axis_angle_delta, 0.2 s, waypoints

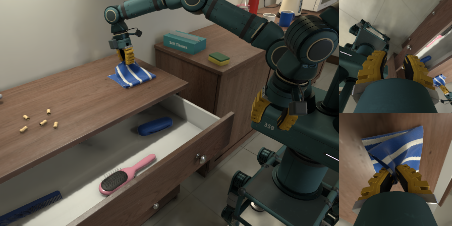R 316 -737 886, 0 29 -96, 0 96 29, 1. L 419 -40 1007, 0 -15 -99, 48 -87 13, 37. Camera 917 136 1365, -57 -58 -59, -72 70 1

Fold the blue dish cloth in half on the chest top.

right position: 0.0 -0.6 -0.9; gripper: 0.1
left gripper: 3.5
